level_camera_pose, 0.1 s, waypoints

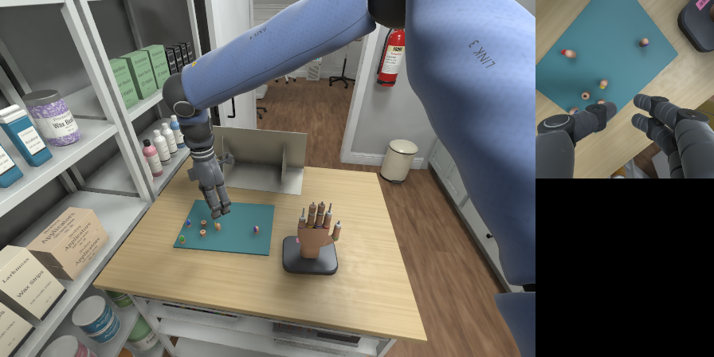R -160 533 539, 5 100 -7, 58 -9 -81, 21, tips 0 -22 176, 15 21 178, -15 21 178. Camera 1568, 0 62 79, 100 0 0
R460633385505600493558491419021t500500500i500500500m500500500

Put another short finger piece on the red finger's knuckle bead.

R447647388505600495564493423021i500501499
